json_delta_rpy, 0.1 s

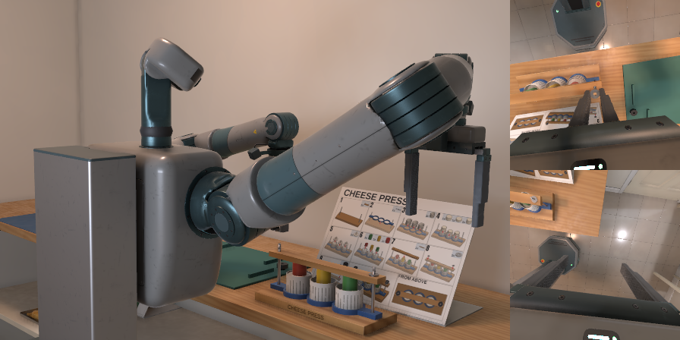R 352 -482 330, 0 0 -100, 0 -100 0, 128. L 508 86 190, 0 0 -100, -1 100 0, 22. Base. Camera -814 -1181 592, 69 71 -14, 72 -70 1

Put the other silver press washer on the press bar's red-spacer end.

{"left": {"position": {"x": 0.2, "y": 0.6, "z": -7.7}, "grip": 0.10}}
